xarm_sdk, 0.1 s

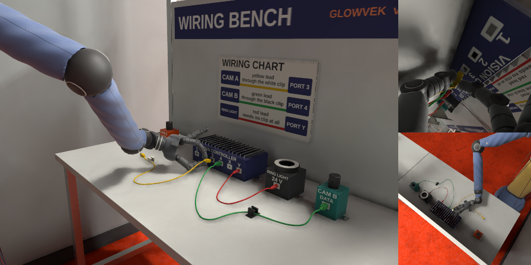R 913 -501 54, 77 -54 -34, 55 30 78, 67, tips 0 -26 177, 15 127 155, -15 -1 170. Base. Camera 87 -1428 518, 63 73 -28, 76 -65 1
arm.set_servo_cartesian([913.3, -501.0, 54.0, 113.5, 31.8, 67.9])
arm.set_gripper_position(372)
arm.move_thumb(0.0, -26.3, 177.4)
arm.move_index(15.2, 126.6, 154.9)
arm.move_middle(-15.2, -0.8, 169.7)
base.move(0.0, 0.0, 0.0)

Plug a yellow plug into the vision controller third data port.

arm.set_servo_cartesian([914.7, -501.4, 55.5, 113.5, 31.8, 67.9])
arm.set_gripper_position(282)
arm.move_thumb(0.0, -3.5, 168.5)
arm.move_index(15.2, 127.2, 155.2)
arm.move_middle(-15.2, -16.0, 160.0)
base.move(-0.1, 0.0, 0.0)
